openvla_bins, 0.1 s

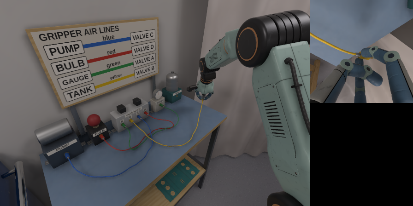R 281 -26 865, 14 59 80, 29 -79 53, 19, tips 0 28 100, 12 1 142, -12 2 143. Base. Camera 564, -3 -83 -55

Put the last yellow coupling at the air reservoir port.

124 125 130 128 117 120 7 128 128 128 128 128 128 128 128 128 128 128 128
